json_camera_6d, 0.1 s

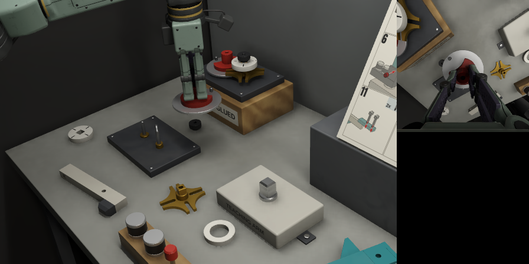R -8 -89 1088, 10 84 54, 4 54 -84, 24. Base. Camera 664, -10 -83 -54
{"arm": {"position": [-0.008, -0.089, 1.088], "rotation": [0.994, -0.109, -0.022, 0.041, 0.537, -0.842], "gripper": 0.024}, "base": [0.000, 0.000, 0.000]}

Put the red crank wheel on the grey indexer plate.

{"arm": {"position": [-0.022, -0.090, 1.095], "rotation": [0.976, -0.187, 0.113, 0.196, 0.519, -0.832], "gripper": 0.015}, "base": [0.000, 0.000, 0.000]}
